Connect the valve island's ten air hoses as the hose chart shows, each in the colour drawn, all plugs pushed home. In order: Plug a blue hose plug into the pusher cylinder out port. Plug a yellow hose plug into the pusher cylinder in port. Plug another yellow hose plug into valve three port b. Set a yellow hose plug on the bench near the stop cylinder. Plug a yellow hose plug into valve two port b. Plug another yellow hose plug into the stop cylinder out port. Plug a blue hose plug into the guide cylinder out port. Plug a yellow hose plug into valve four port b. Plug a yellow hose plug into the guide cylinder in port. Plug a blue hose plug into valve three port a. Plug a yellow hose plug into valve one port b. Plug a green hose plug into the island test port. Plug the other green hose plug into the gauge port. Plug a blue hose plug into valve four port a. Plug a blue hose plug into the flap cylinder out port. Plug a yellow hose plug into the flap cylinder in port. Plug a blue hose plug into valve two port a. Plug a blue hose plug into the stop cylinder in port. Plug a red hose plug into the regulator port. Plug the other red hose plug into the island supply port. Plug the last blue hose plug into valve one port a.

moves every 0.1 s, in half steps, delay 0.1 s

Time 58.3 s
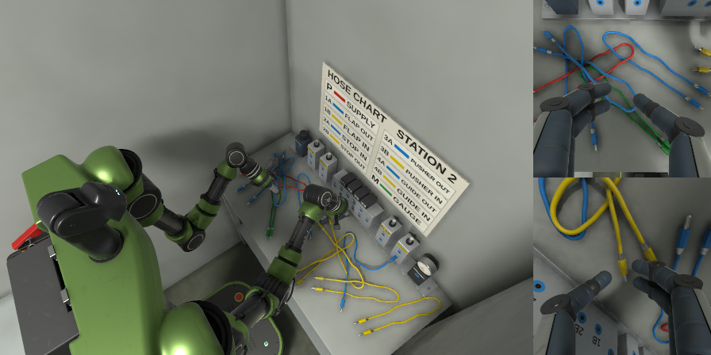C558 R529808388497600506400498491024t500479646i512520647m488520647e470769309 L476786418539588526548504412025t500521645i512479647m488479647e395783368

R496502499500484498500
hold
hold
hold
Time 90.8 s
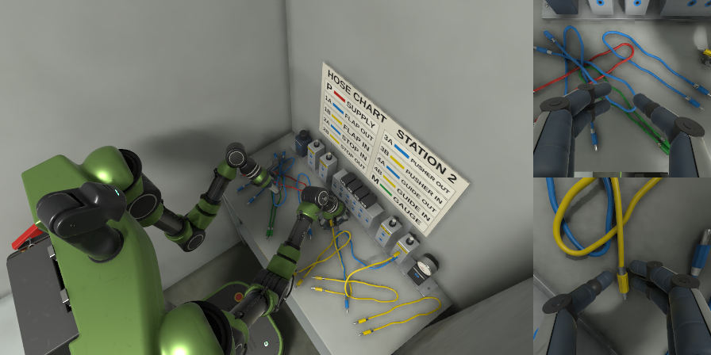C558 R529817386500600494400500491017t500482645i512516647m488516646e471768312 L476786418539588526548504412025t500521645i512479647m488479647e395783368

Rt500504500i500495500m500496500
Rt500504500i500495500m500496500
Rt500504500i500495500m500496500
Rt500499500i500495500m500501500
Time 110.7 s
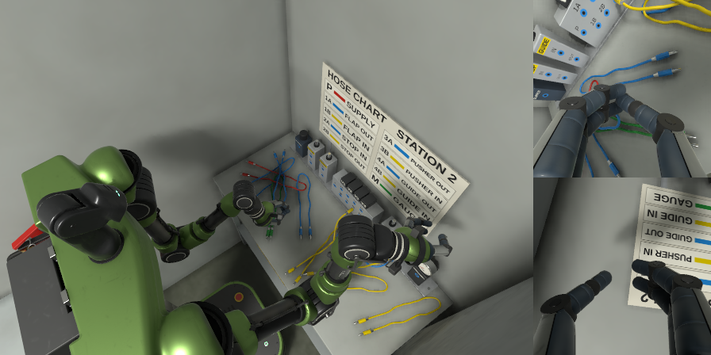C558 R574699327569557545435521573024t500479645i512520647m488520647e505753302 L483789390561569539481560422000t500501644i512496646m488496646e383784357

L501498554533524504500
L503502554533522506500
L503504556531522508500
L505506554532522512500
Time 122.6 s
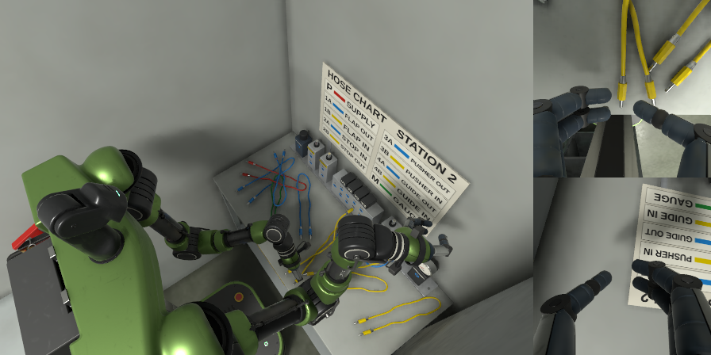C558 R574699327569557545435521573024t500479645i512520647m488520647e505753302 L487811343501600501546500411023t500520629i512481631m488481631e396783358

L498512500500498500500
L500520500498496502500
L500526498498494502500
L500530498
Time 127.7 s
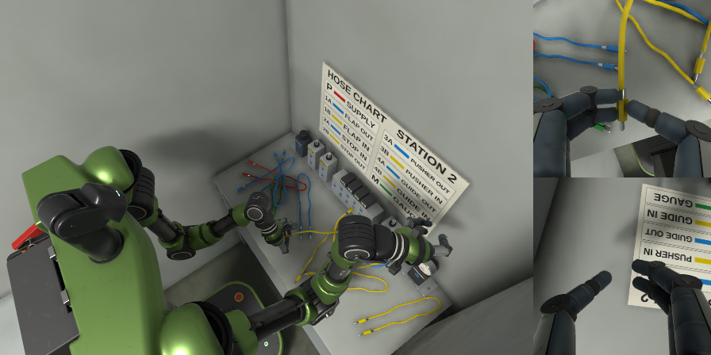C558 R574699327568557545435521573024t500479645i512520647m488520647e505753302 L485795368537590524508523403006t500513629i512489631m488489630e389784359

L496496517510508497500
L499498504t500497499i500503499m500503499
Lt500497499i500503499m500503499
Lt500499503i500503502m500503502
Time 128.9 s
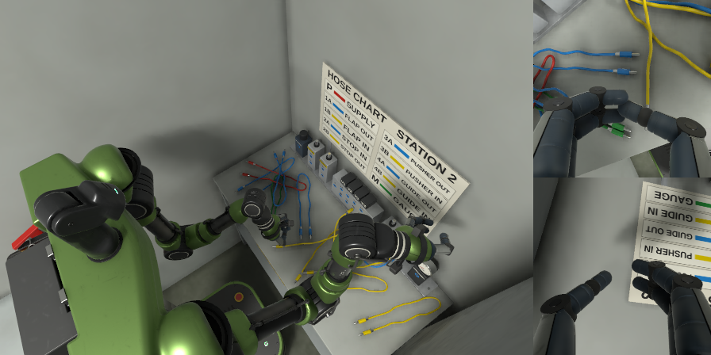C558 R575696327569557545435521573024t500479645i512520647m488520647e505751303 L485794373542587528501530405000t500504628i512498630m488498630e387781359

R498460498e498460500 Le481458496
R498456498e498456500 Lt500498499e481454496
R498452498e500452500 Li500502499m500502499e481452496
R498448498e500450502 Le483450496
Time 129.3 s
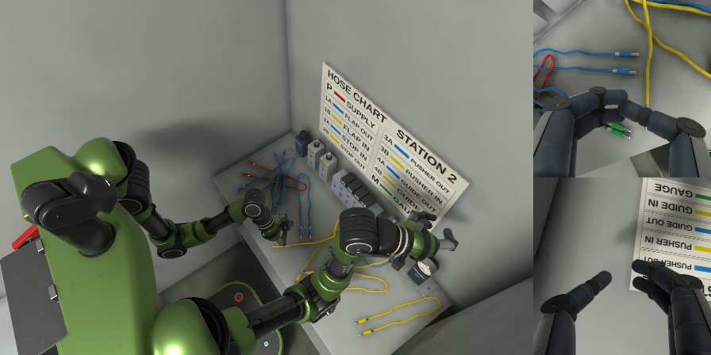C558 R574689327569557545435521573024t500479645i512520647m488520647e505744302 L485795373542587528501530405000t500505628i512497630m488497630e383774358

R498448498e500450502 Le483450496
R498448500e500450502 L498498500e485450496
R498450500e500450502 Le488450498
R496450500e498452500 Le490450497
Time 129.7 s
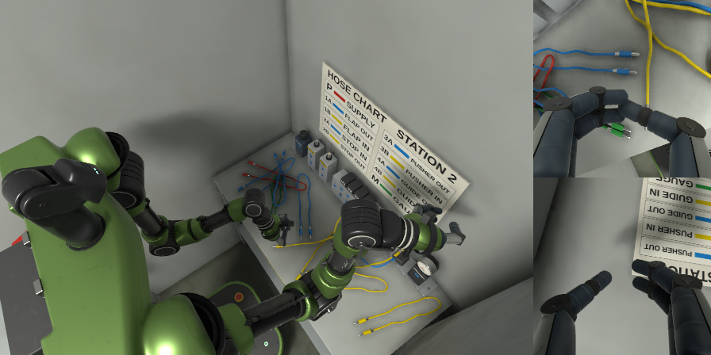C558 R574680327569557545435521573024t500479645i512520647m488520647e505734303 L485795373542587528501530405000t500505628i512497630m488497630e380765357

R496454499e498456500 Le490452497
R496460499e498460500 L498498498e492458499
R498466498e500466500 Le494466499
R498472498e500472500 Le496472499
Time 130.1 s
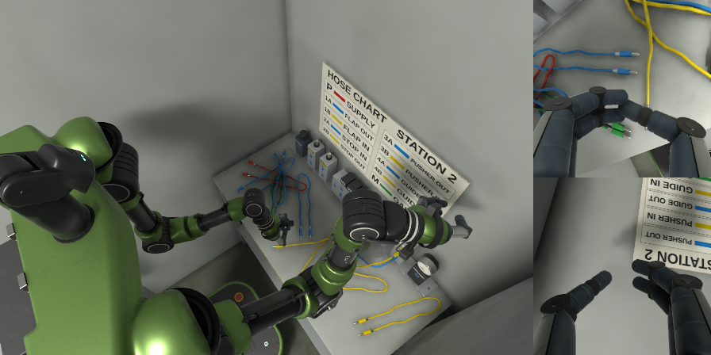C558 R574672327568557545435521573024t500479645i512520647m488520647e505726303 L485795373542587528501530405000t500505628i512497630m488497630e378756357

R498478498e500478500 L498498500
R498484498e500486502 L498496500
hold
L498498498
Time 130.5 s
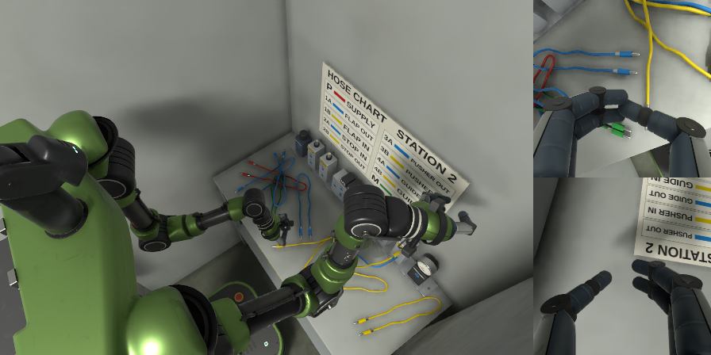C558 R574668327568557545435521573024t500479645i512520647m488520647e505722302 L485795373542587528501530405000t500505628i512497630m488497630e378752357

hold
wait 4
L496504497497500504500t500498499i500501499m500501499
L493512493491498509500
L487522490484494518500t500501499i500499499m500499499
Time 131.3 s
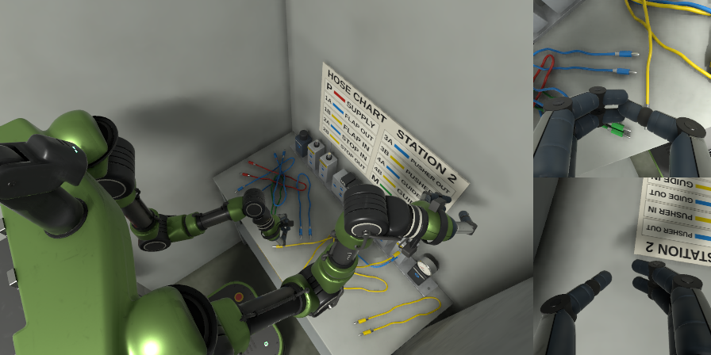C558 R574667327569557545435521573024t500479645i512520647m488520647e505722302 L484795373541587527500530405000t500505628i512497631m488497630e378752357

L482532486479492523500t500503501i500497500m500497500
L480538484477490527500t500510501i500490500m500490500
L480540484477490529500t500505501i500495500m500495500
L480540484478490531500t500510500i500490500m500490500
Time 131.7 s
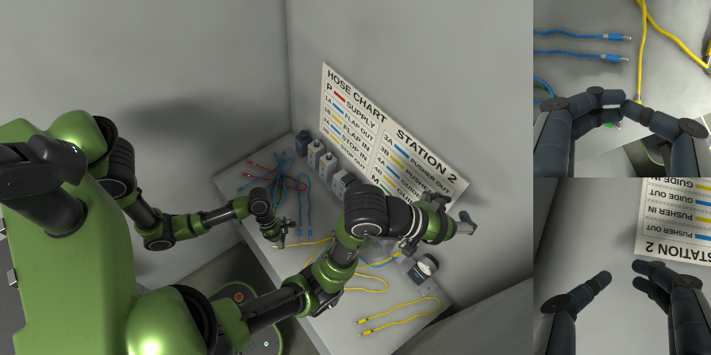C558 R574667327569557545435521573024t500479645i512520647m488520647e505722302 L482800370528594518501519402000t500508629i512494630m488493630e382752358

L482540482478490531500t500503500i500496500m500496500
L484536484479490527500t500507500i500492500m500492500
L484530488483492522500t500504500i500496500m500496500
L487520492488494518500t500505500i500495500m500495500
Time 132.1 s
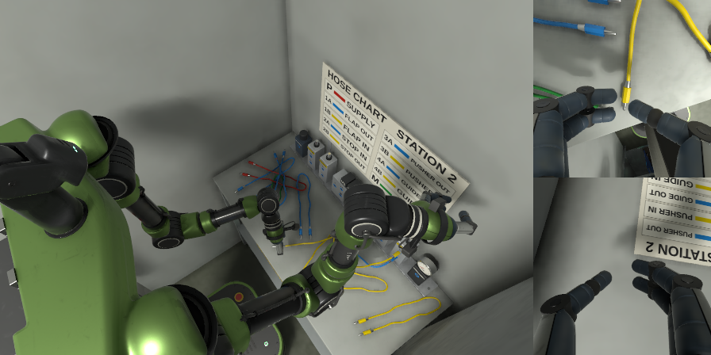C558 R574667327569557545435521573024t500479645i512520647m488520647e505722302 L478808367509599506506506400013t500516629i512485630m488485630e388752359

L489514491492496513500
hold
hold
L498500498
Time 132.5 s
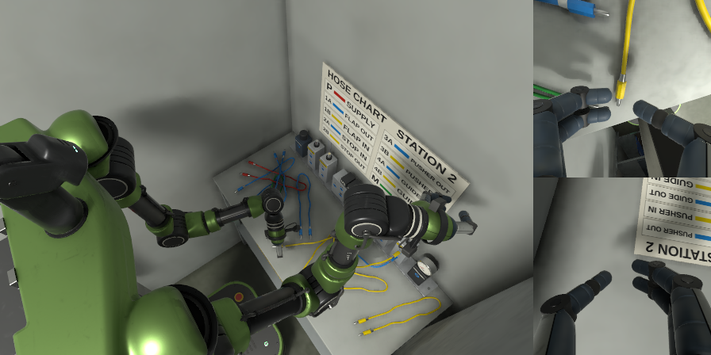C558 R574667327569557545435521573024t500479645i512520647m488520647e505722302 L476811366500600500508500400022t500520629i512481630m488481630e391752360

hold
hold
L498504500500502500500
L498510500500506500500
L496518502500508500500
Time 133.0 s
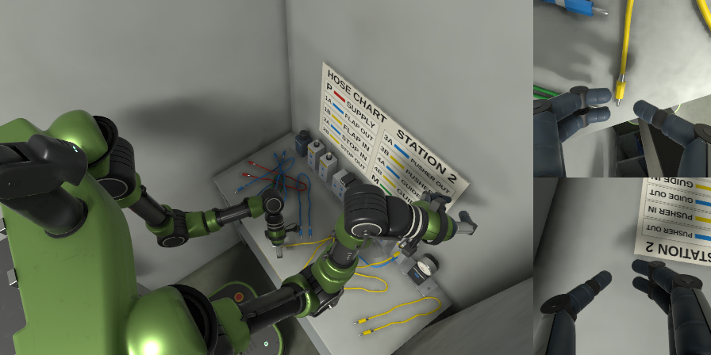C558 R574667327569557545435521573024t500479645i512520647m488520647e505722302 L476812366500600500507500400023t500521629i512481630m488481630e392752360

L496524502500510500500
L498530502
L498532500
L498530500500502500500
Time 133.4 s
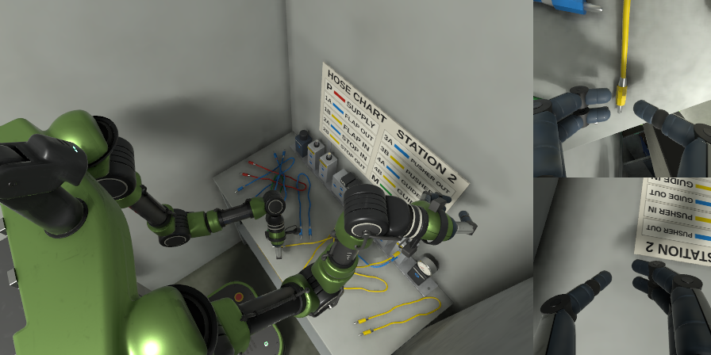C558 R574667327569557545435521573024t500479645i512520647m488520647e505722302 L476817366499600500503500400023t500521629i512481630m488481630e393752360

L500526500
L500518500
L500512498
L500506498
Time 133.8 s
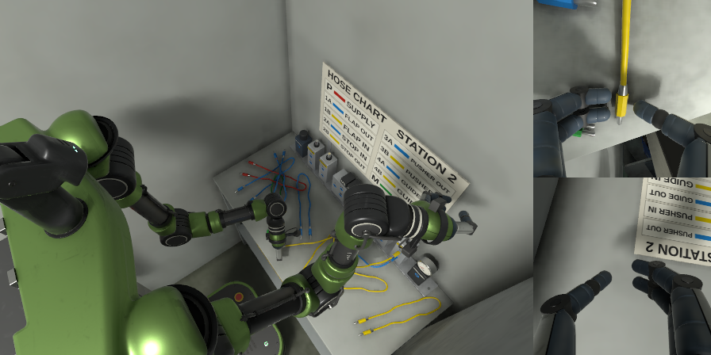C558 R574667327569557545435521573024t500479645i512520647m488520647e505722302 L476821366499600500502500400023t500521629i512481630m488481630e394752361

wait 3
Lt500501501
L498502500t500497501i500504500m500504500
Lt500496501i500505500m500505500
hold
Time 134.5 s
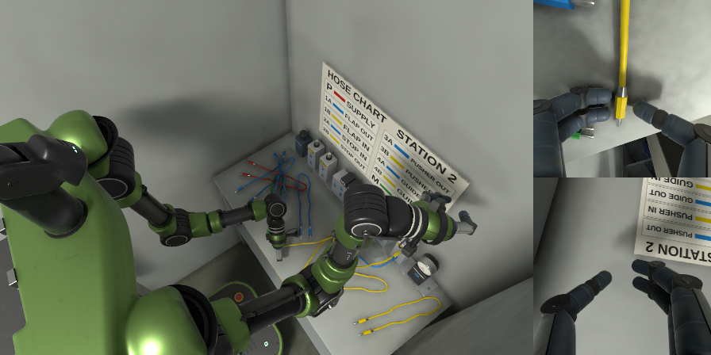C558 R574667327569557545435521573024t500479645i512520647m488520647e505722302 L476821366500600500502500400021t500520629i512481630m488481630e394752361

Lt500496500i500505500m500505500
Lt500496500i500505500m500505500
Lt500496501i500505500m500505500
Lt500501501i500501500m500501500
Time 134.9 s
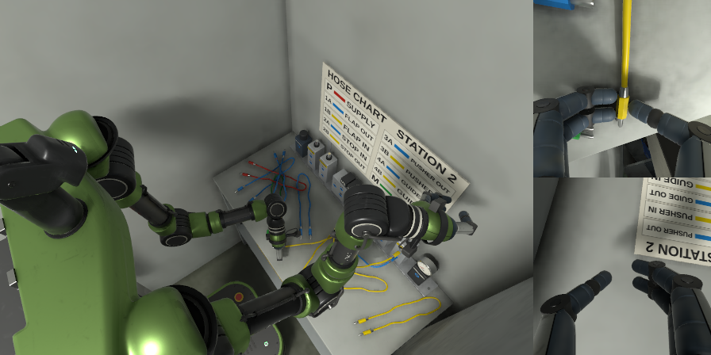C558 R574667327569557545435521573024t500479645i512520647m488520647e505722302 L476822366500600500502500400010t500515629i512487631m488487631e394752361

Lt500499500i500501499m500501499
Lt500497498i500502498m500502498
hold
Li500503498m500503498
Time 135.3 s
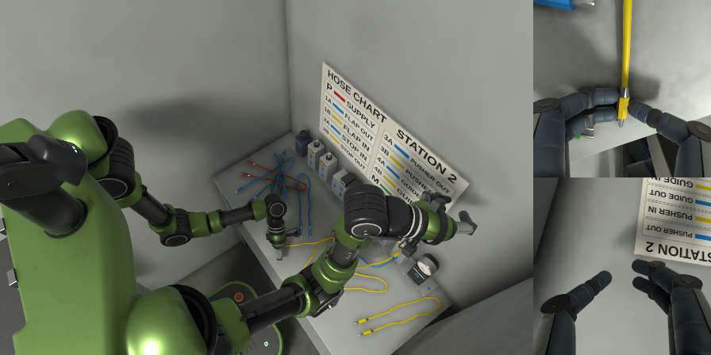C558 R574667327569557545435521573024t500479645i512520647m488520647e505722302 L476822366500600500502500400009t500514629i512488631m488488631e394752361

Lt500497499i500503499m500503499
hold
hold
L496498500t500495498i500504498m500504498
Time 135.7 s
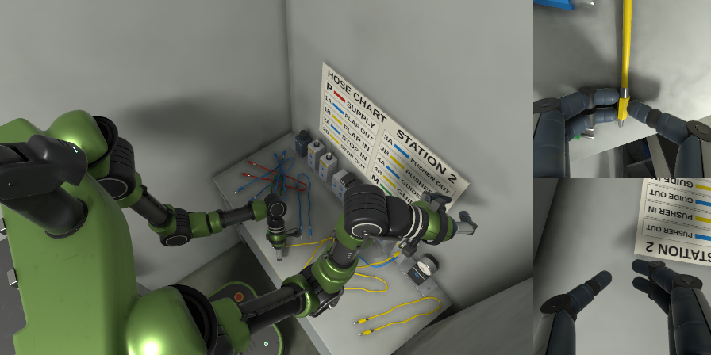C558 R574667327569557545435521573024t500479645i512520647m488520647e505722302 L476822366500600500502500400008t500514628i512488630m488488630e394752361

L496496499
L498490498
L500484498i500505498m500505498
L500480500
L498480500
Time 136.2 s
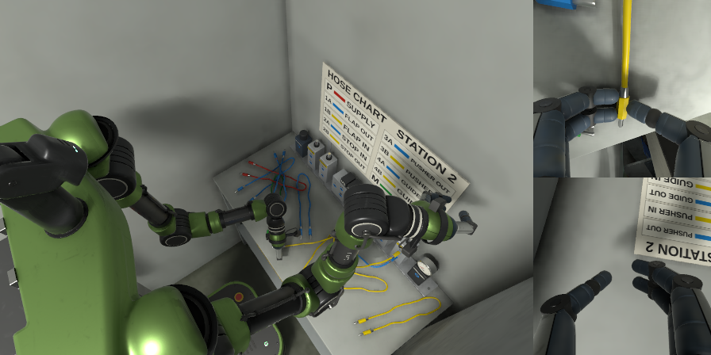C558 R574667327568557545435521573024t500479645i512520647m488520647e505722302 L476820366499600500502500400008t500513628i512488630m488488630e394752361

L498484500
hold
hold
hold
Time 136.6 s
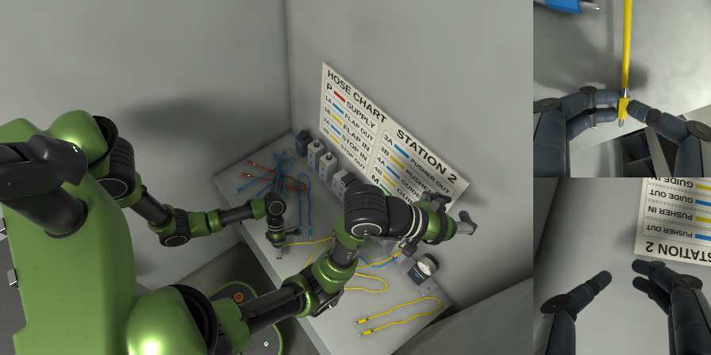C558 R574667327569557545435521573024t500479645i512520647m488520647e505722302 L476818366500600500502500400008t500513629i512488630m488488630e393752361

L495494511500504500500
L493488525500510498500
L491480543500520498500
L491476556502526498500
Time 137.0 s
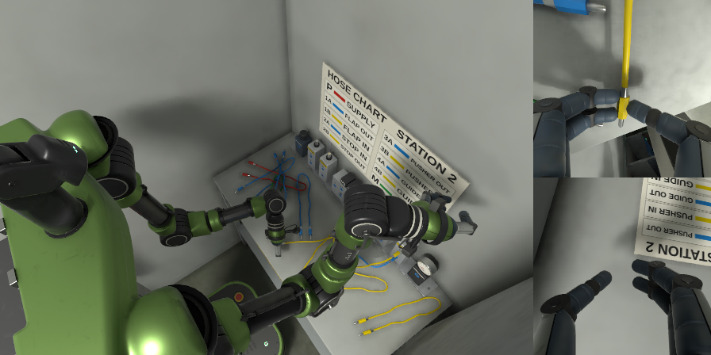C558 R574667327569557545435521573024t500479645i512520647m488520647e505722302 L476816369500600500498500400008t500513629i512488630m488488630e394752361

L492476562505530495500
L495482557509532491500
L497486553512532486500
L498488547516530484500
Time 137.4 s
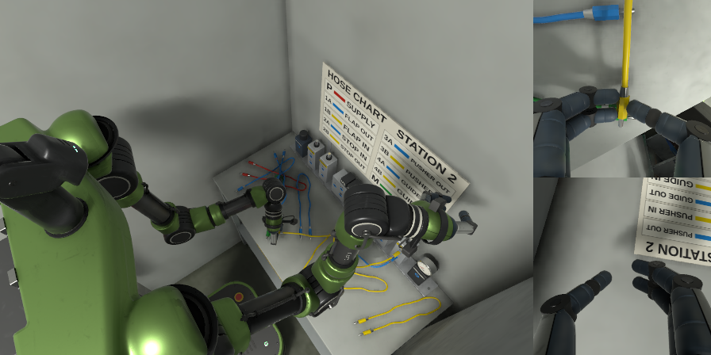C558 R575667327568557545435521573024t500479645i512520647m488520647e505722302 L475813379505600503479504402008t500513629i512488630m488488630e396752362

L499488542518530482500
L499488540518530484500
L499490538518530484500
L501492540518530486500
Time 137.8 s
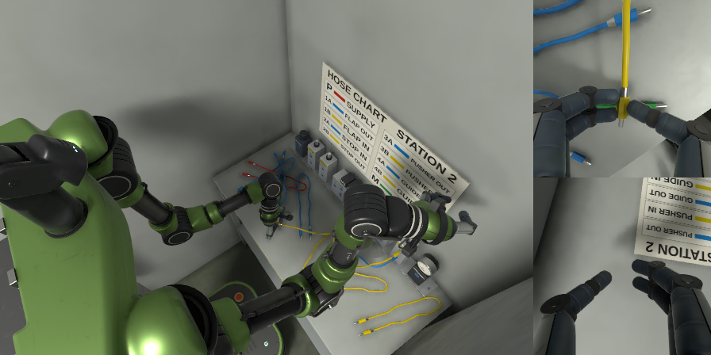C558 R574667327569557545435521573024t500479645i512520647m488520647e505722302 L475811388517598511462517409008t500513629i512488631m488489630e394752362

L503492540519530488500
L505494542519532492500
L505494544519532494500
L508494545520534496500
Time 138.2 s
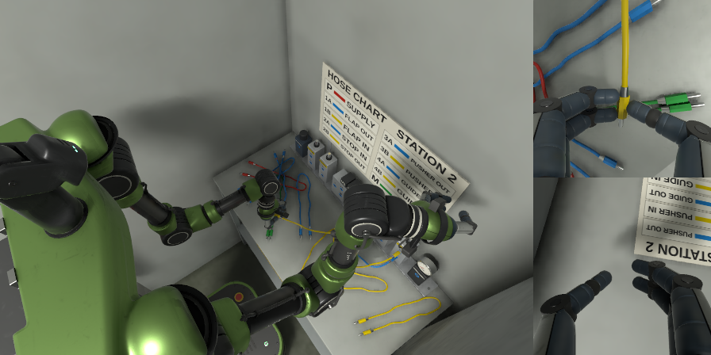C558 R574667327569557545435521573024t500479645i512520647m488520647e505722302 L476810395527595517447530421008t500513629i512488631m488489630e393752362

L508494545518534498500
L507496543516534500500
L507498543516534502500
L509498543517534504500
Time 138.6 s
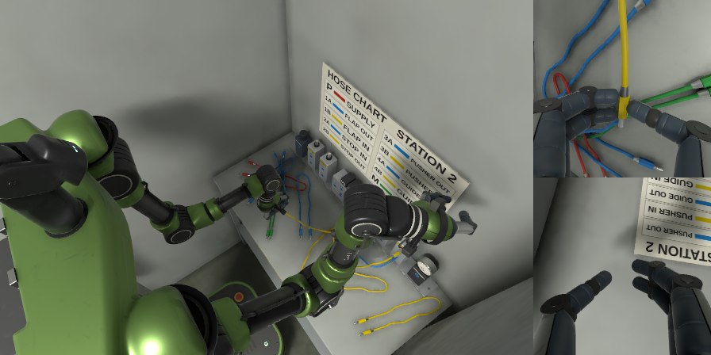C558 R574667327569557545435521573024t500479645i512520647m488520647e505722302 L478809404532592521432538437008t500513629i512488631m488489630e395752363

L512496545517534506500
L511496541515532508500
L508496529509522507500
L502496514504510503500
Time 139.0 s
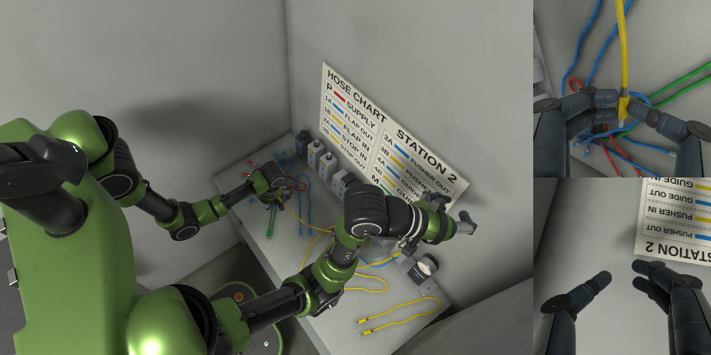C558 R574667327569557545435521573024t500479645i512520647m488520647e505722302 L481809412534591523419540457008t500513629i512488631m488489630e399751366

L498498502
hold
hold
L504498516504512503500
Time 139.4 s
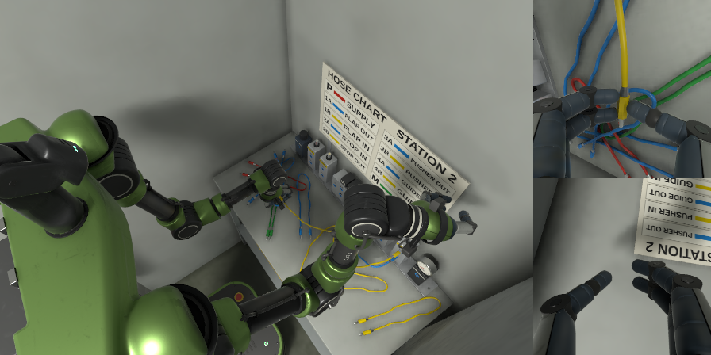C558 R574667327569557545435521573024t500479645i512520647m488520647e505722302 L481808413533592523418540459008t500513629i512488631m488489630e401751366

L508498533507524509500
L512496545510532513500
L512498545508534515500
L511496543506534515500
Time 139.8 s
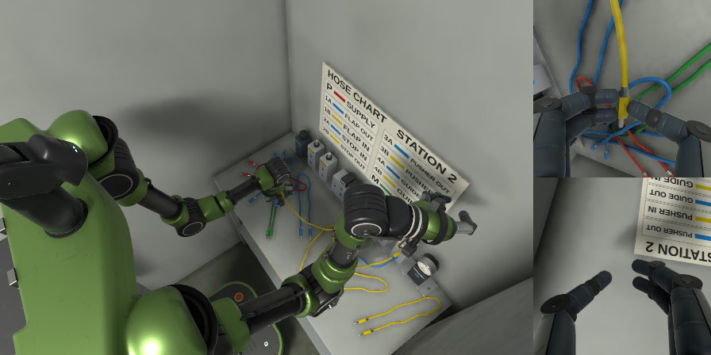C558 R574667327569557545435521573024t500479645i512520647m488520647e505722302 L483808419531592522411537473008t500513629i512488631m488489630e404750369

L511494541502534518500
L513494539500532518500
L515496536497532521500
L514496534495532521500
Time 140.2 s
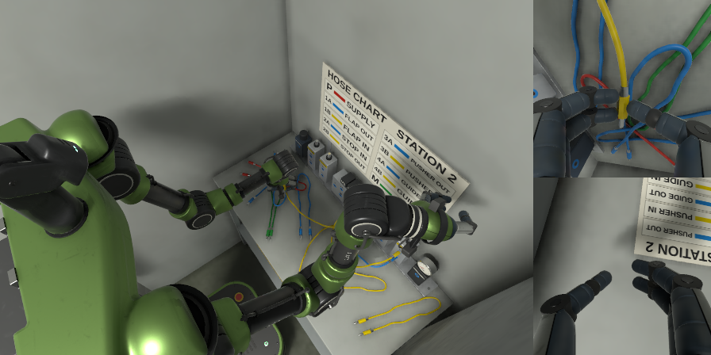C558 R574667327569557545435521573024t500479645i512520647m488520647e505722302 L486808427524596516403525495007t500513629i512488631m488489630e414746375

L514496532492532519500
L516496532492532517500
L518496530492532517500
L518496528492534513500
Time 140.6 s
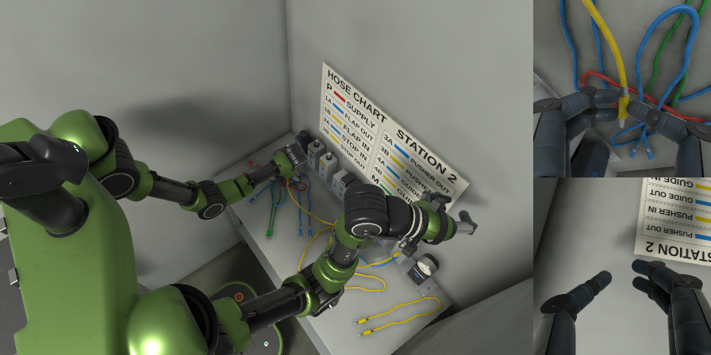C558 R575667327569557545435521573024t500479645i512520647m488520647e505722302 L488808432516598508402515512007t500513629i512488631m488489630e421743380

L518498528493536507500
L518500528496538500500
L520500530498538496500
L522500530498538496500
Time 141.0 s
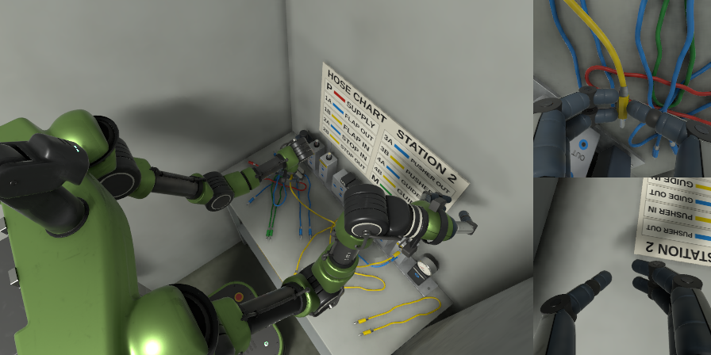C558 R575667327568557545435521573024t500479645i512520647m488520647e505722302 L492808437513599500407512534007t500513628i512488631m488490630e428738385

L522500530498538496500t500496498i500504498m500503499
L524504527498538496500t500497499i500503499
L524506527498538496500t500501503i500501502m500501502
L523508525496538497500t500499503i500502502m500502502
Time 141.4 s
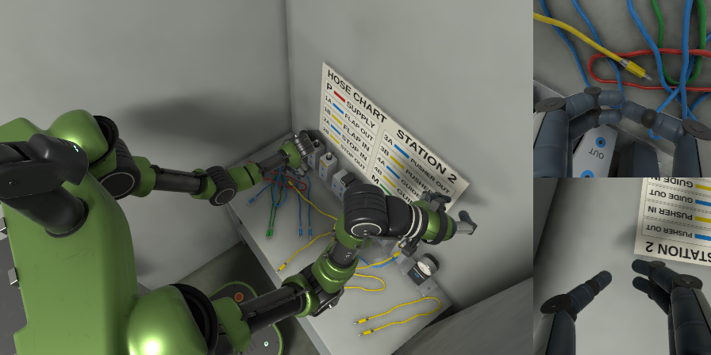C558 R574667327569557545435521573024t500479645i512520647m488520647e505722302 L497809443514599494419515557000t500508627i512494629m488494629e432734389

L521506526496536497500t500499503i500502502m500502502
L523506523494536497500t500497501
L523506521494536499500t500499499i500502499m500502499
L521506520496534499500t500496497i500504498m500504498
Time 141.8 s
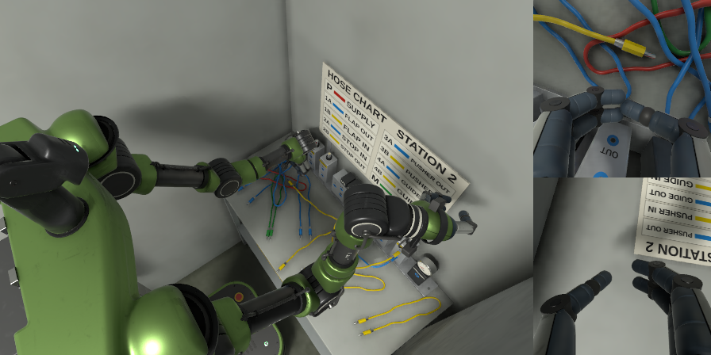C558 R574667327569557545435521573024t500479645i512520647m488520647e505722302 L501810447514598488433518572000t500507629i512495631m488495631e436731393

L518504516496528499500t500494496i500505497m500505497
L513502510498520498500t500495497
L509500505498514500500
hold
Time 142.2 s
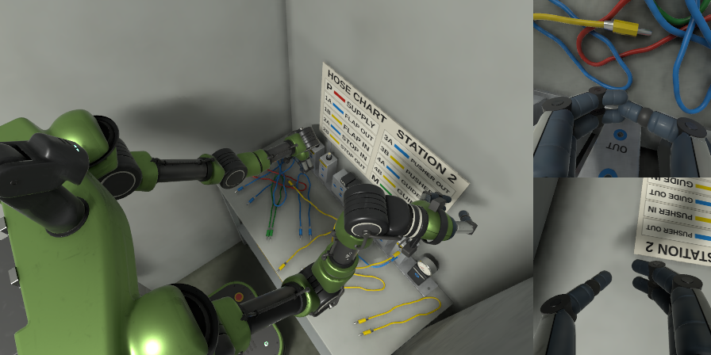C558 R574667327569557545435521573024t500479645i512520647m488520647e505722302 L505812450511598483445521581000t500505628i512497629m488497630e441724397

L500498500500504500500
hold
hold
hold
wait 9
